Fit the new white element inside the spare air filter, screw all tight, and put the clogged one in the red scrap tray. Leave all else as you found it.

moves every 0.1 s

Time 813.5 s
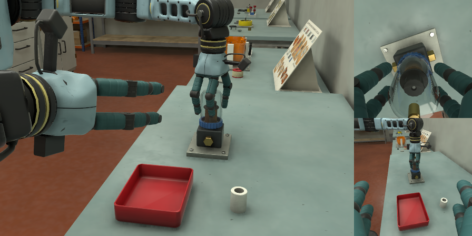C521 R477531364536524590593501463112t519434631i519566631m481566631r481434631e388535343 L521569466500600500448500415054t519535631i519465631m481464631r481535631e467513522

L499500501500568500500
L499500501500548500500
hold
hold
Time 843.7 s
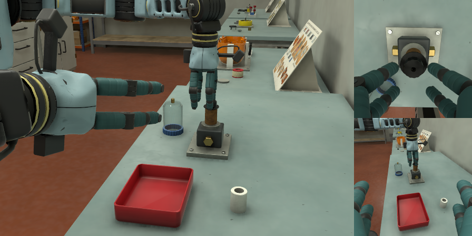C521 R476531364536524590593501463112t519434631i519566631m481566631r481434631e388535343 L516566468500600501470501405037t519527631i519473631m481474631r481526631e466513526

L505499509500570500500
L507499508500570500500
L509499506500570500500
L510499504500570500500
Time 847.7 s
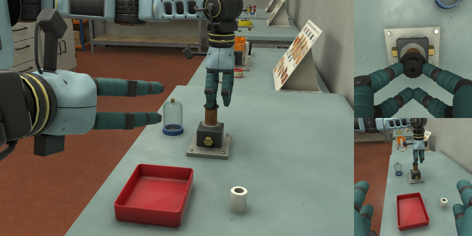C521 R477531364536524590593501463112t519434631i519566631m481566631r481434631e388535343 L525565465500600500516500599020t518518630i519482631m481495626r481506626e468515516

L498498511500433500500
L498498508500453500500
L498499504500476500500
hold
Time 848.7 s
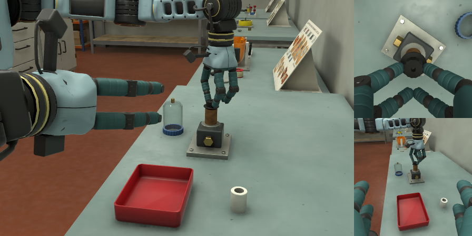C521 R477531364536524590593501463112t519434631i519566631m481566631r481434631e388535343 L525565468500600500466500594023t518520631i519481631m481493627r481508627e467516519

L499499497500523500500t500504500i500495500m500495500r500505500
L500499493500545500500t500508500i500491500m500486502r500513502
L499499490500561500500i500494500m500485503r500514503
L497499490500567500500t500503500m500486503r500513503
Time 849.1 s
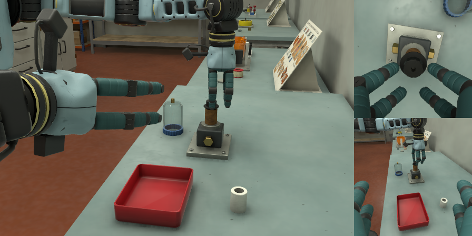C521 R477531364536524590593501463112t519434631i519566631m481566631r481434631e388535343 L525565465500600500517500599037t518527631i519474631m481481629r481519629e468515517

L494499490500569500500m500491502
L493499491500570499500r500505501
L491499493500570499500m500497501r500503501
L489499495500570500500
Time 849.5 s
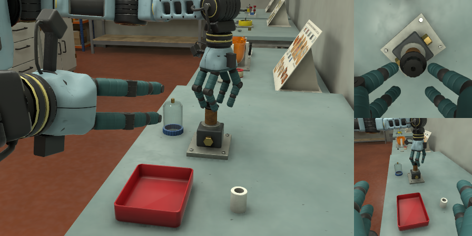C521 R476531364536524590593501463112t519434631i519566631m481566631r481434631e388535343 L523565462500600500585500553037t518527631i519473631m481474631r481525630e468515516

L488500497500569500500
L488500499500569500500
L488500501500570500500
L488499503500570500500
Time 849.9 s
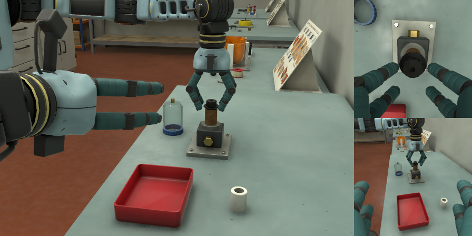C521 R476531364536524590593501463112t519434631i519566631m481566631r481434631e388535343 L519565461500600500596500472037t518527631i519473631m481474631r481526631e467515518

L489499506500570500500
L490499508500569500500
L492500510500569500500
L494500510500570500500
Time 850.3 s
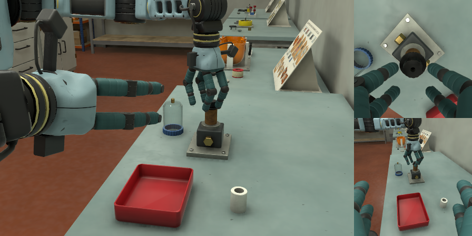C521 R476531364536524590593501463112t519434631i519566631m481566631r481434631e388535343 L516565464500600500553500415037t518527631i519473631m481474631r481526631e467515522

L496500511500570500500
L498499512501570500500e499495506
L500499512501569500500
L503499511500569500500
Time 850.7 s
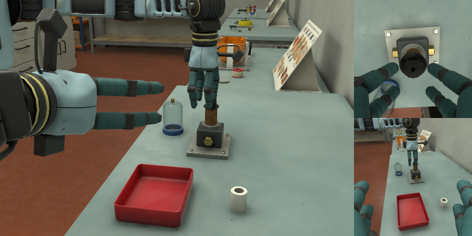C521 R476531364536524590593501463112t519434631i519566631m481566631r481434631e388535343 L516565468500600500462500408037t518527631i519473631m481474631r481526631e466513526

L505499510500570501500
L507499509500570501500
L509499506500570500500
L510499504500570500500
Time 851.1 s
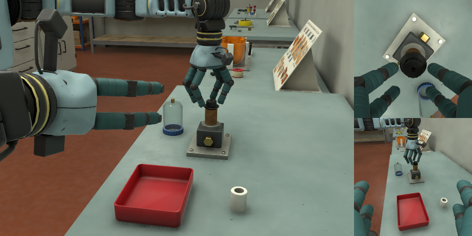C521 R477531364536524590593501463112t519434631i519566631m481566631r481434631e388535343 L518565470500600500410500457037t518527631i519473631m481474631r481526631e466513526

L510499502500570500500
L509499500500566500500
L506500499500546499500
L503500500500524499500
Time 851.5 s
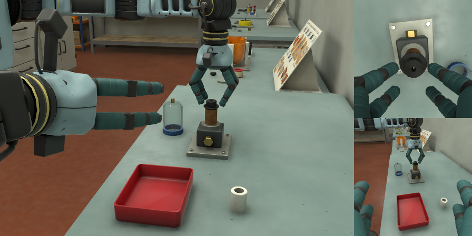C521 R477531364536524590593501463112t519434631i519566631m481566631r481434631e388535343 L522565470500600500406500535037t518527631i519473631m481474631r481526631e466513524

hold
hold
L498499500
Lt500495500i500505500m500506500r500495500
L498499500500499500500t500489500i500511500m500512500r500488500
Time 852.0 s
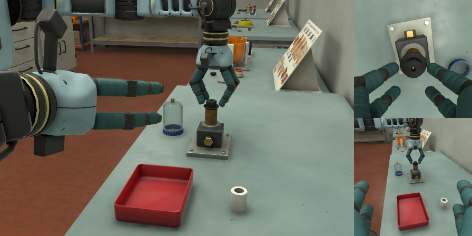C521 R476531364536524590593501463112t519434631i519566631m481566631r481434631e388535343 L522565470500600500408500538036t518526631i519474631m481475631r481525631e466513524

L498499500t500489500i500511500m500512500
L498499500500499500500t500495500i500506500m500505500r500495500
L498499500500495500500t500498499i500505498m500504498r500496498
L495499501500477500500t500493496i500513494m500510495r500490495
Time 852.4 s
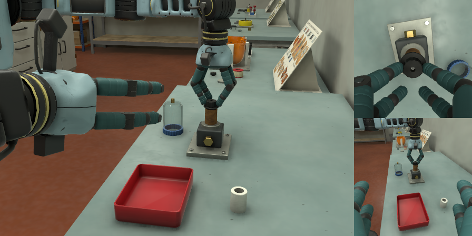C521 R476531364536524590593501463112t519434631i519566631m481566631r481434631e388535343 L522565470500600500406500534023t518519631i519481631m481485630r481515630e466513524

L491499501500455500500t500488495i500520491m500517492r500484492
L488499501500439500500m500514493
L488498499500432500500t500486495i500520492m500510495r500490496
L488498497500431500500m500508497
